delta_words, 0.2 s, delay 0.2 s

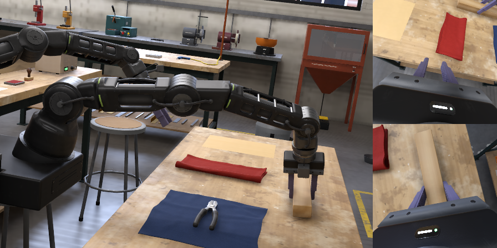R 402 506 1456, 19 91 38, 97 -12 -20, 50. L -26 411 1797, 61 79 -13, -20 0 -98, 40. Camera 530, 3 22 97, 99 -11 0

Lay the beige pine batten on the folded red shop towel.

R right 1 up 4 tipaway 0 close 10 L right 0
